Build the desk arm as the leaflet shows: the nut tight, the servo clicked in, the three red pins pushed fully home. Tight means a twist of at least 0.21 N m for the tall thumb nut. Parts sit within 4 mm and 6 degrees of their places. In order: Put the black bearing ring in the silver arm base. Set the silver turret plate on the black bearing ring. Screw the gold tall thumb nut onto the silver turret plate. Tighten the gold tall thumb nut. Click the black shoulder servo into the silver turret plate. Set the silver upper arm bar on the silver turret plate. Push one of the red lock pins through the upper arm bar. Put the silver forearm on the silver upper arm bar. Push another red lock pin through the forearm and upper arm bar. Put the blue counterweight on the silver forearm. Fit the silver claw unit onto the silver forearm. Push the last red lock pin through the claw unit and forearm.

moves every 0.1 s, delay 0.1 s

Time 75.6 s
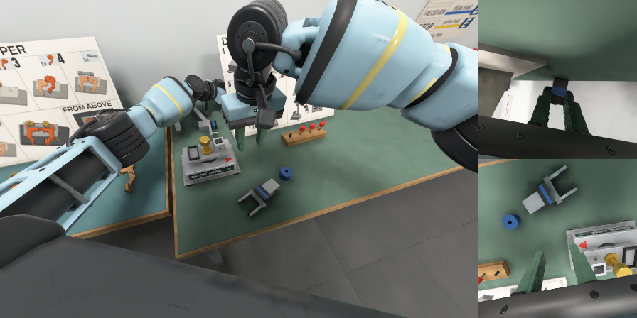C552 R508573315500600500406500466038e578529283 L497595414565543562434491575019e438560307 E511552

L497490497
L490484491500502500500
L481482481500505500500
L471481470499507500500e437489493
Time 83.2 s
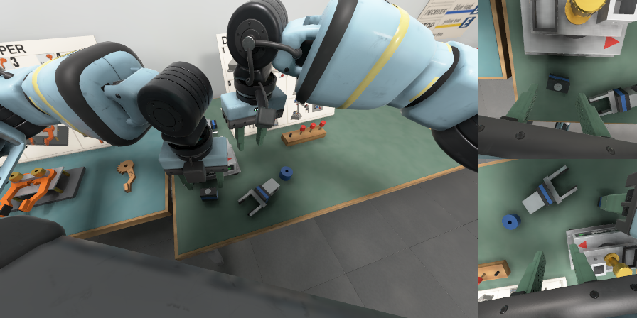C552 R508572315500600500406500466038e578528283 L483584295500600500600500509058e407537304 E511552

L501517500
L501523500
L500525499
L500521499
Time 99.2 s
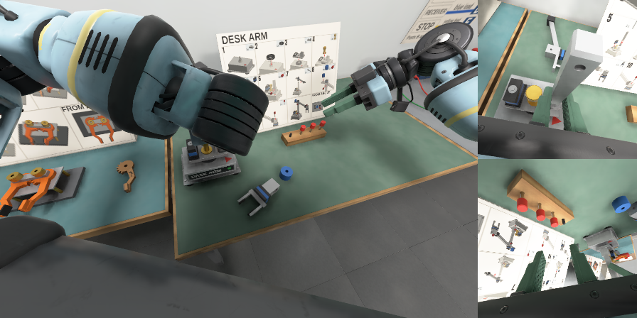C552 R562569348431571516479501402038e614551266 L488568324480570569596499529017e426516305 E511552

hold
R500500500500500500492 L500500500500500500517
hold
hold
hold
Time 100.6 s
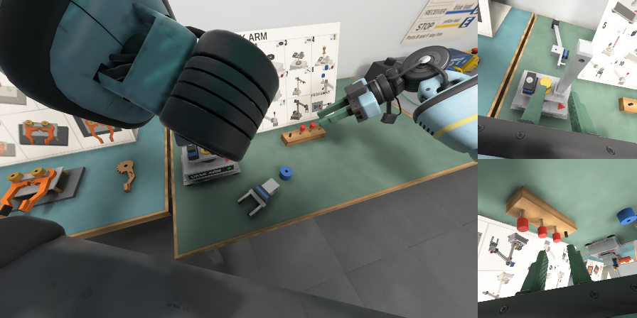C552 R562578349431570515479501402030e614555265 L486557314480571568595499530034e425502299 E511552

L444495503496496497500
L441497506495495497500
L441500510494495498500
L444503516494494498500
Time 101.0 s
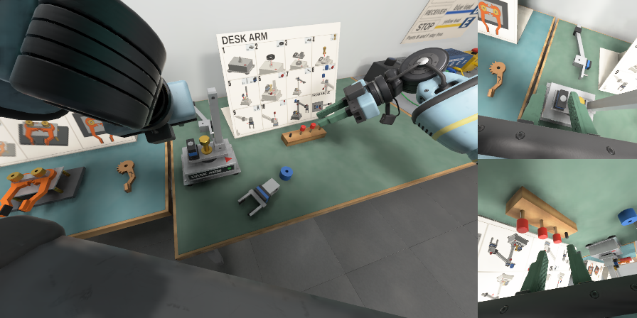C552 R562579349431571516479501402030e614555265 L463555315479576562594497535034e398507292 E511552

L450506524493493497500
L458511532493493497500
L469516540493493497500e485517491
L481520546493493497500e501510504
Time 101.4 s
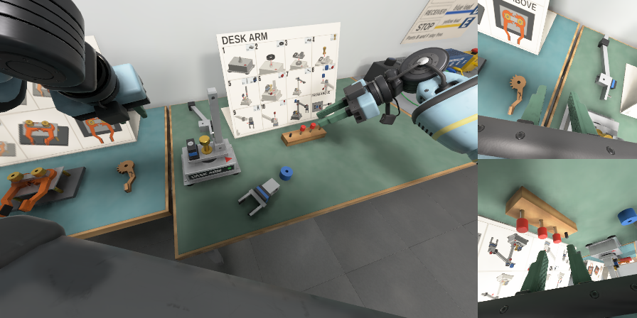C552 R562579349431571516479501402030e614555265 L440558325478583552590497544034e378519281 E511552

L493523551494493498500e513507516
L502524552495494498500e522504523
L508524549496495498500e526504525
L510521543496496499500e528503524
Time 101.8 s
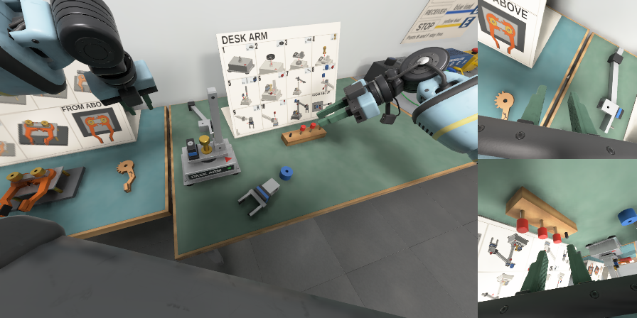C552 R562579349431571516479501402030e614555265 L435566343476588541585498553034e382522286 E511552

L510516532497497499500
L508510521499498499500
L505504510
hold
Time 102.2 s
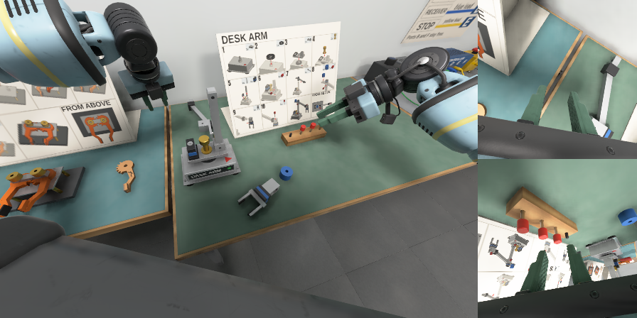C552 R562579348431571516479501402030e614555265 L438574360476591534582500558034e391524294 E511552

hold
hold
hold
R494506501
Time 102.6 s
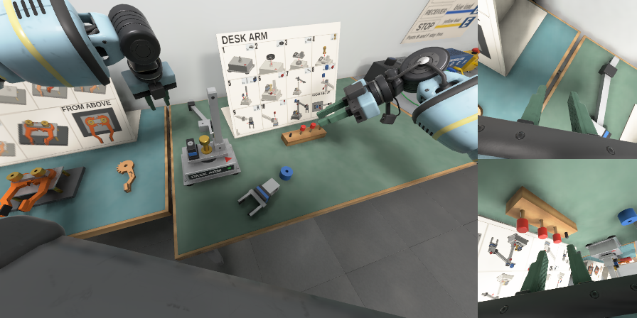C552 R562579349431571516479501402030e614555265 L439575361476591535582500558034e392524294 E511552

R488512502
R483517504499500500500
R481519505
R484516503
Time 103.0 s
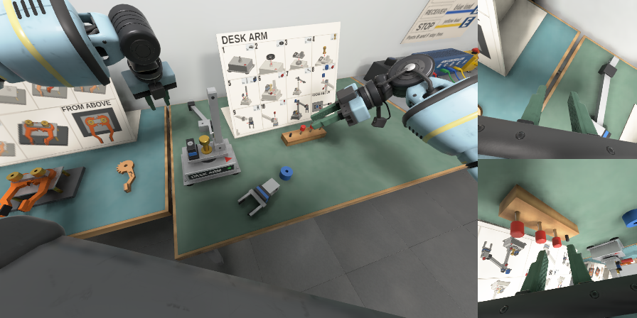C552 R557583350431571515479500402030e612557266 L439574361476591535582500558034e392524294 E511552

R490510502
R496504501
R499502500
hold
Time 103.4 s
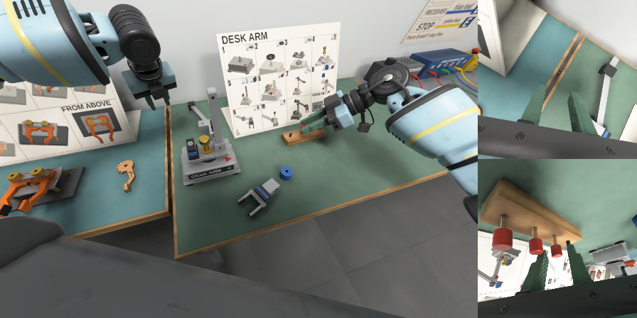C552 R552588350431571515479500402030e609560267 L439574361476591535582500558034e392524294 E511552

hold
R500500500500500500470
hold
hold
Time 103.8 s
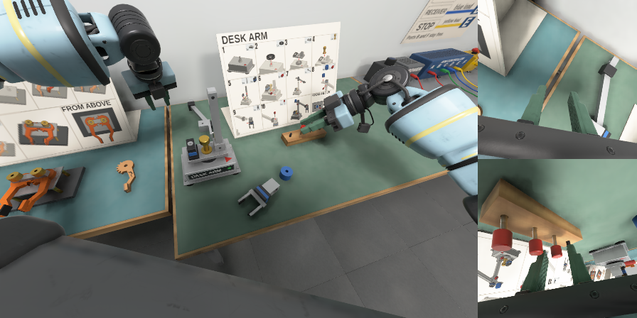C552 R552588350431571515479500402030e609560267 L439574361476591535582500558034e392524294 E511552

hold
R500498500
R500492500
R500486500
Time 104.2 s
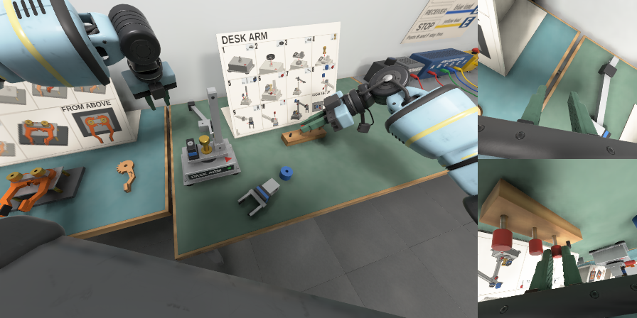C552 R552588350431571515479500402014e609560267 L439574361476591535582500558034e392524294 E511552

R499483499501499500500
R497483497503498499500
R490489492510494495500
R482496486517489492500
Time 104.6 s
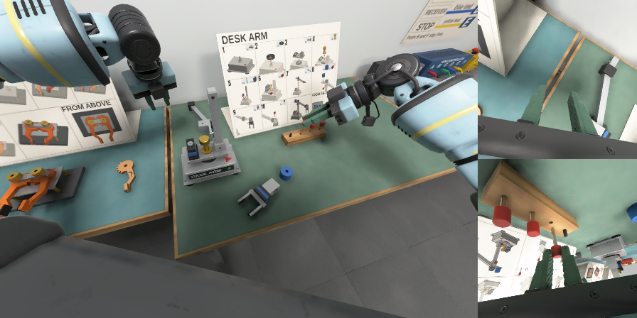C552 R552581350431571515480502402014e610557267 L439574361476591535582500558034e392524294 E511552

R472500479526483487500
R464502474532478483500
R460502470534475480500
R458501468534473478500
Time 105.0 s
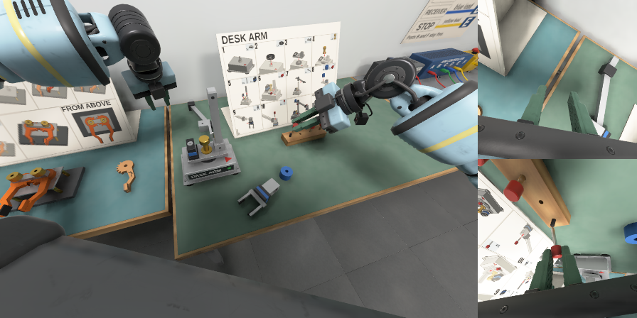C552 R542580343438575525502533406014e615558263 L439574361476591535582500558034e392524294 E511552

R458501468533473476500
R458501468531473474500
R458501469529473471500e483484518
R458500469528473469500
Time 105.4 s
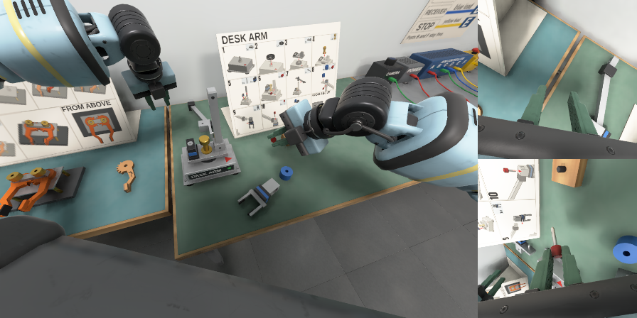C552 R522581327453577544558564450014e614556265 L439574361476591535582500558034e392524294 E511552

R458500468526474468500
R459501469523475467500
R463500475520477468500
R468500481516481472500
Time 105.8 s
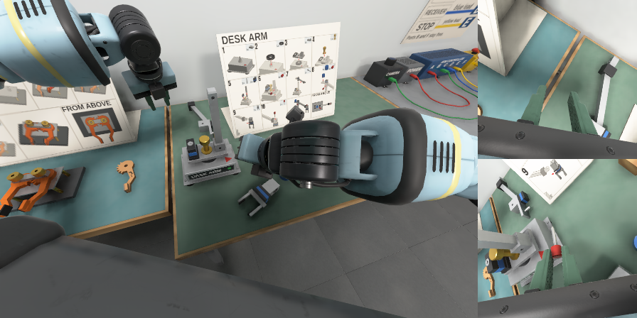C552 R504582313470574559594535504014e598547277 L439575361476591535582500558034e392524294 E511552

R476500490510487481500
R485500498506493489500
R493500501503497495500
hold
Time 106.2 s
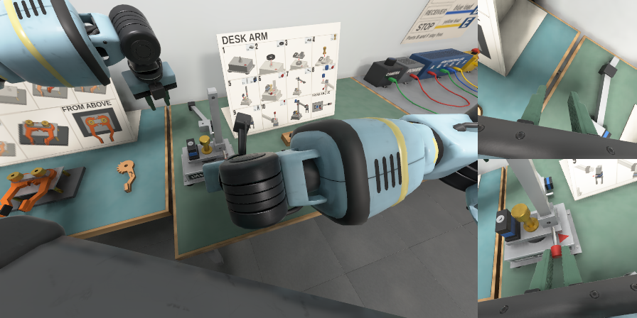C552 R493582308479571567596502528014e582538283 L439575361476591535582500558034e392524294 E511552

hold
hold
hold
R499501501499500500500
R499501502
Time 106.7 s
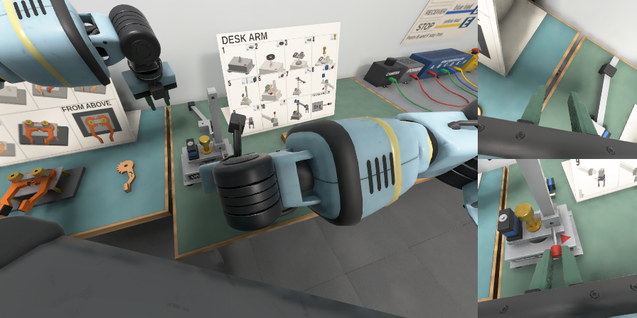C552 R492582308479571568596500529014e581538283 L439575361476591535582500558034e392524294 E511552

R498500504
R498500505
R498500505
R498500505
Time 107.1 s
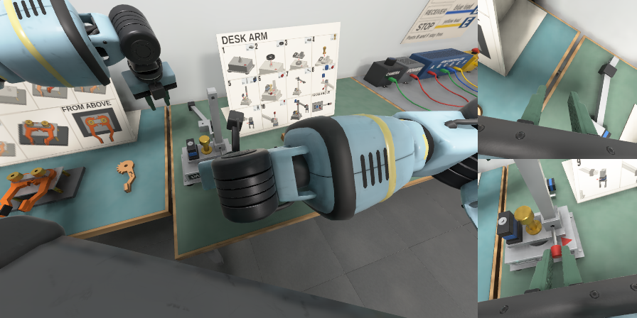C552 R492582310480571567596501529014e580538283 L439575361476591535582500558034e392524294 E511552

R499500506
R499500506
R498500505
R498500505
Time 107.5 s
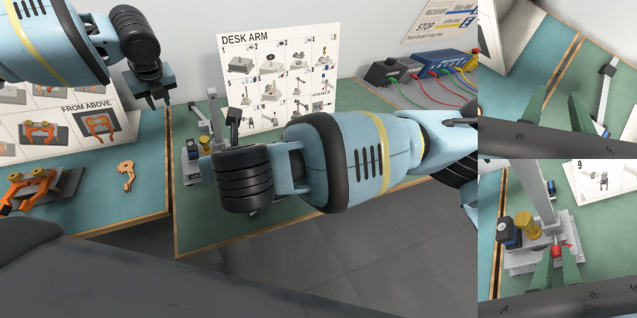C552 R491582312480571567596501529014e580538283 L439575361476591535582500558034e392524294 E511552

R498500505
R498500505
R499500505
R499500506
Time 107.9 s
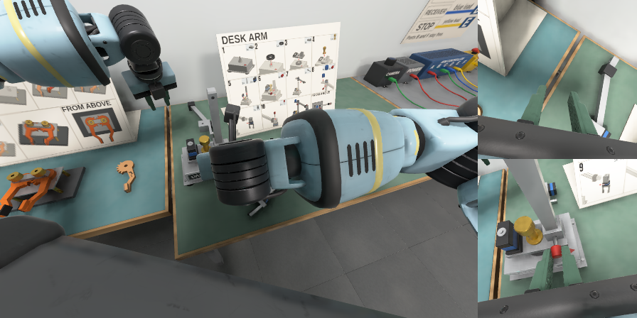C552 R490582315479571567596501529014e579538283 L439575361476591535582500558034e392524294 E511552

R498500506
R498500505
R499500505
R498500505
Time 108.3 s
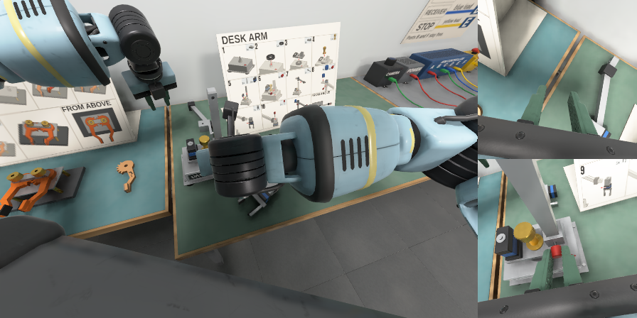C552 R490582317480571567596501529014e579538284 L439575361476591535582500558034e392524294 E511552

R498500505
R499500504
R500500500
hold
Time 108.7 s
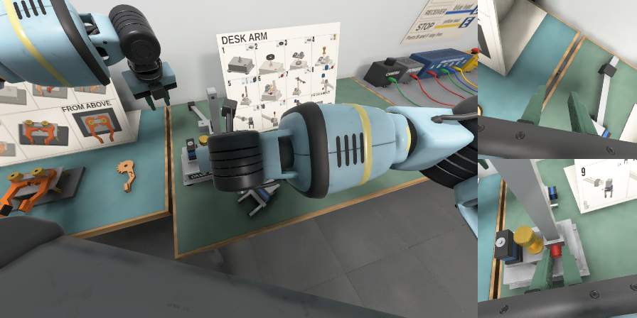C552 R489582318480571567596501529014e578538284 L439575361476591535582500558034e392524294 E511552

hold
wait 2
R500500500500500500515
hold
hold
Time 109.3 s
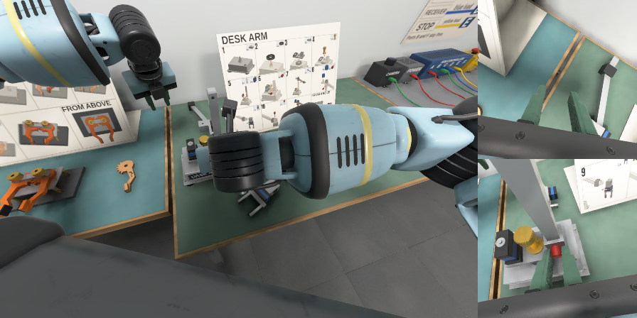C552 R489582318480571567596501529014e578538284 L439575361476591535582500558034e392524294 E511552

hold
hold
R501497497 L508502502
R502493493 L520506504
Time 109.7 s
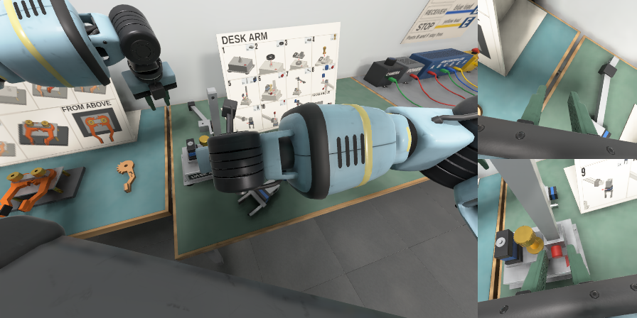C552 R489582318480571567596501529029e578538284 L439575361476591535582500558034e392524294 E511552

R507489493498502503500 L535510508
R514488495496505507500 L547513511
R523491502493509513500 L551516513e546504521
R532494509489513520500 L548519513e545504517
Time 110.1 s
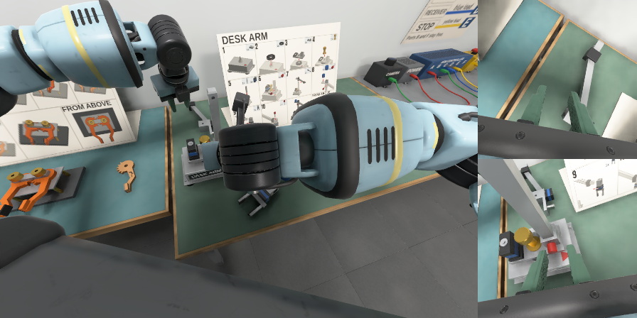C552 R494578316478572566597509523029e582537283 L456580365476591535582500558034e404526301 E511552

R541495516485518526500 L535518511
R547496521481521529500 L521514508
R549496524479523530500 L510508505
R550496524478524529500 L504503502
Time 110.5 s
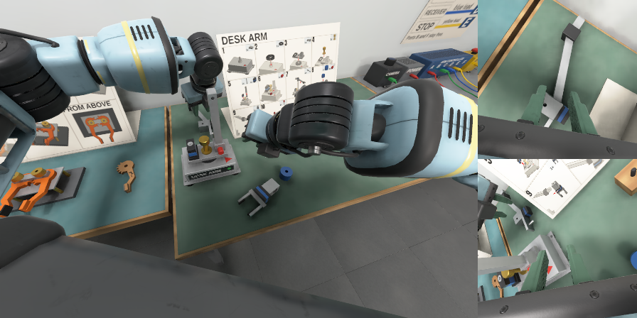C552 R512576323465576555587548488029e603546274 L469587370475591534582500558034e419529307 E511552

R550496523476524527500
R550496523474523526500
R550496523473523525500
R550495523472524523500
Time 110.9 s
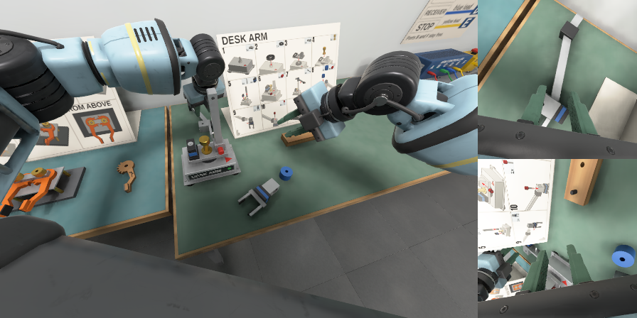C552 R534574334451577541549563440029e617552263 L469587370476591535582500558034e420529307 E511552

R550495523470524521500
R549495523469523520500
R547496522469522518500
R543496520471520515500
